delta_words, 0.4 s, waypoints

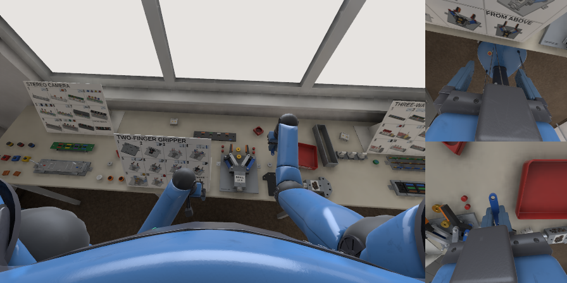R 320 815 450, 0 100 0, 100 0 -6, 15. L -92 775 187, 0 100 0, 100 0 -7, 94. Base. Camera 886, 0 86 51, 100 0 0

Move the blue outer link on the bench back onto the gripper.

R left 34 up 26 near 12 ccw 4 close 6 L right 0 B500500500
